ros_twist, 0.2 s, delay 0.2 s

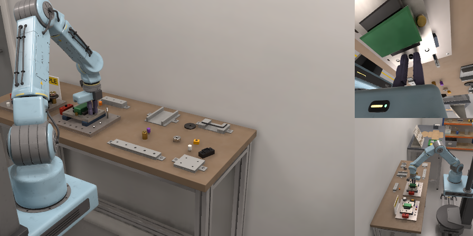R 520 184 57, 0 1 -100, 97 -25 0, 12. Base. Camera -611 -850 743, 78 45 -43, 50 -87 0

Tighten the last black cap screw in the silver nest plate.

twist: {linear: {x: -0.004, y: 0.013, z: 0.003}, angular: {x: 0.00, y: -0.01, z: 1.95}}
gripper: {position: 0.012}
cmd_vel: {linear: {x: 0.000, y: 0.000}, angular: {z: 0.00}}
